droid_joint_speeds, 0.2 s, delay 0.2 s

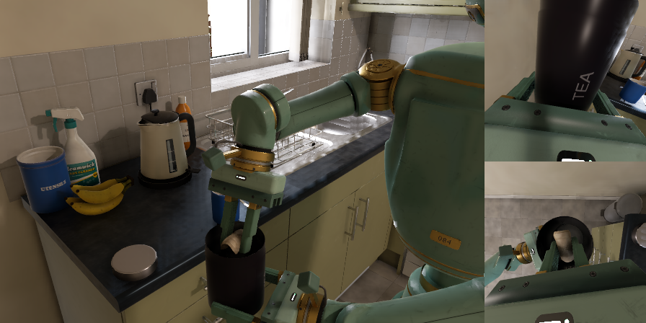R joints 73 34 -50 92 101 -121 -109, 578 -201 220, 36 9 -93, 26 -97 0, 25. L joints 68 -7 -97 39 -139 -34 -132, 582 -205 121, 34 -94 0, -94 -34 0, 95. Torso joints 405. Camera 917 150 592, -64 -64 -43, -70 71 0

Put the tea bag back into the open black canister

[-0.01, 0.00, 0.00, 0.00, -0.01, 0.01, -0.01, 0.77, 0.00, 0.00, 0.00, 0.00, 0.00, 0.00, 0.00, 0.23, 0.000]
